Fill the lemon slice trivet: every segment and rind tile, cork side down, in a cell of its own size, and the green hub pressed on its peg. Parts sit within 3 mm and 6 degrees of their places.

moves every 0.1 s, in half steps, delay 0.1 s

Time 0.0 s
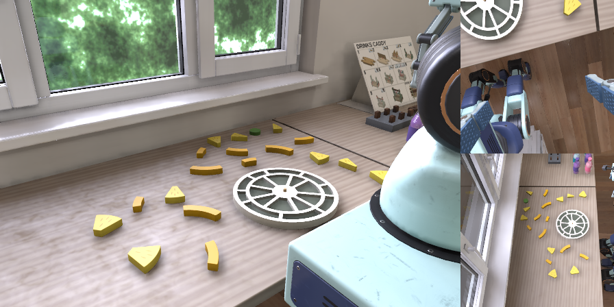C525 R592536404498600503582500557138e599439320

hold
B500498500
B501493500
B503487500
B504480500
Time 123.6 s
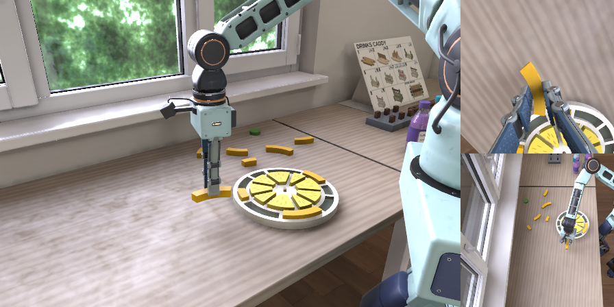C525 R491594419497600498466500594019e565483436

R514498498500464500500
R514498498500464500500
R514500498500462500500
R516498499500462500500
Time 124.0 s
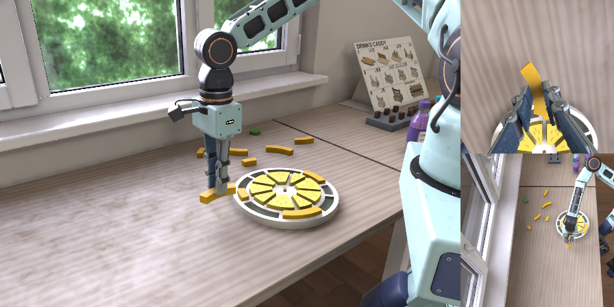C525 R494593418497600498441500581019e569483437

R516498496499464499500
R516498496499464499500
R516500499500462500500
R514500500500462500500
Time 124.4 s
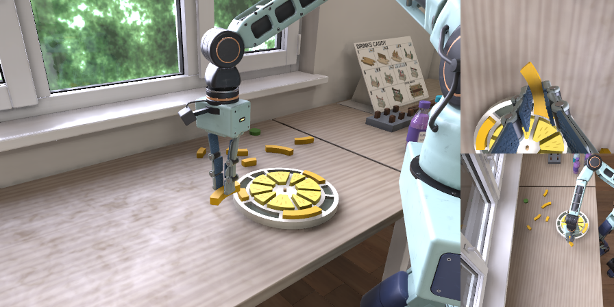C525 R497593418498600497421501561019e573484437

R514500498500464500500
R514500498500464500500
R516500499500464500500
R516500499500462500500
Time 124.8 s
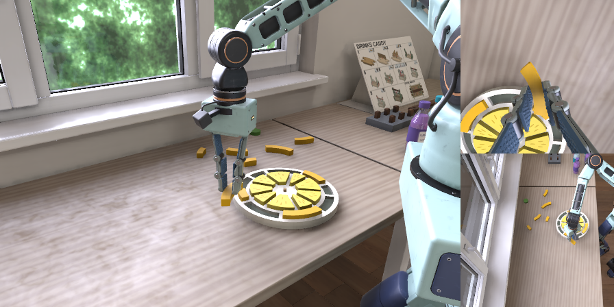C525 R500593417499600496407500536019e576485438

R514500500500462500500
R513500499500462500500
R514500498500464500500
R516500499501464499500e515508505
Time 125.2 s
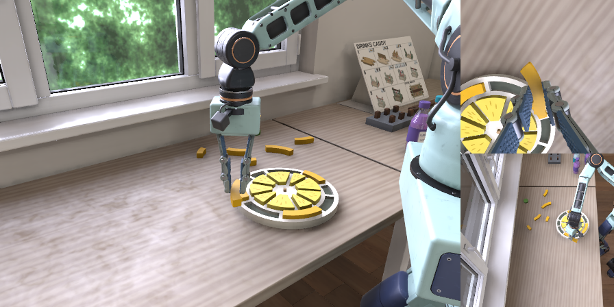C525 R503593417500600496400500508019e579486438

R516500499500462500500
R513502499500464500500
R516502499500464500500
R517500498500464500500
